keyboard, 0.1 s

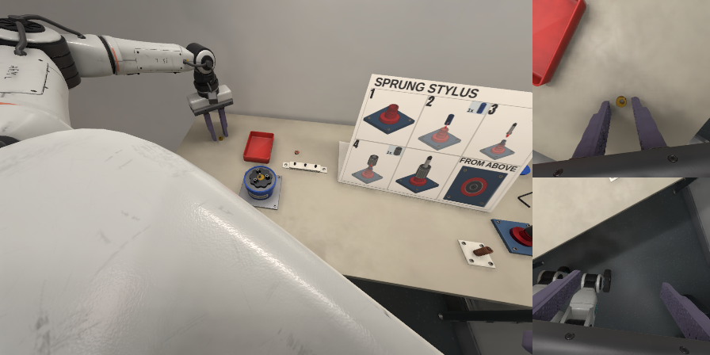R 389 312 -76, 0 100 0, 71 0 -70, 128. L -174 475 545, 0 100 0, -86 0 -51, 34. Base. Head 40 54. Camera 491, 0 81 59, 100 0 0

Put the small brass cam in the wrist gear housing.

L> x34
